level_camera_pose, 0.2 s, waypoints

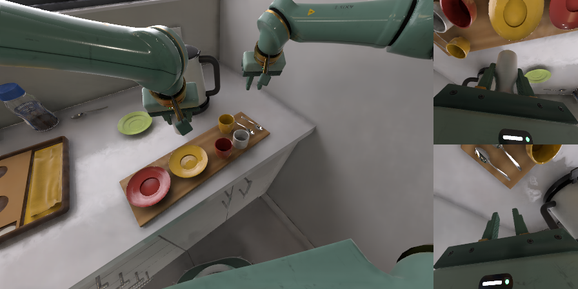R 127 302 492, -3 93 37, -100 -1 -7, 29. L -103 300 325, -7 92 38, -98 0 -19, 43. Base. Head -12 52. Camera 450, 0 79 62, 100 0 0
R532575373497593537400499493029 L474575331493592538402500481043 B500500500 E500500

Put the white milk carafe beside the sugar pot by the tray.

R531576370499593537400499498039 L466574328492592538402500480032
